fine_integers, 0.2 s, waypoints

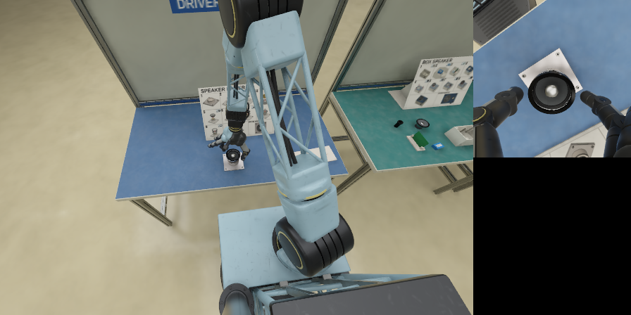R 544 141 89, -9 7 -99, 59 81 1, 91, tips 0 -58 176, 30 125 157, 0 56 178, -30 125 157. Base. Camera 8 194 917, 52 -7 -85, -13 -99 0
54413,14072,8924,-9321,-28855,-654,9112,0,-5823,17626,3034,12474,15700,0,5619,17803,-3034,12510,15663,0,0,0

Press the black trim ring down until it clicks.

54338,14080,8408,-9334,-28875,-670,9165,0,-5860,17640,3034,12469,15714,0,5608,17817,-3034,12516,15688,8,1,1
